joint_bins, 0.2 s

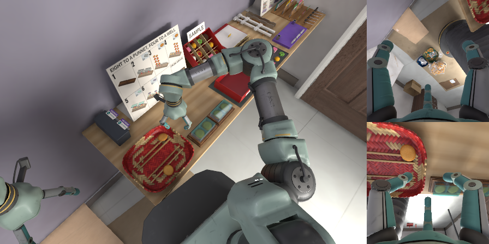R joints 108 36 -118 107 -106 90 -37, 466 -203 120, -5 -9 -99, -24 -97 10, 71, tips 0 -44 147, 38 22 146, -37 22 146. L joints 121 61 -96 120 -111 126 -74, 378 303 294, 0 0 -100, 0 -100 0, 142, tips 0 82 147, 71 -41 147, -71 -41 147. Torso joints 299. Base. Camera 109 100 873, 38 -37 -85, -63 -77 5

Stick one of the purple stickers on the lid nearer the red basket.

128 114 126 116 131 131 100 129 128 128 128 128 128 128 128 128 128 128 128 128 128 128 128 128 255 128 128 128 128 128 128 128 128 128 128 128 128 128
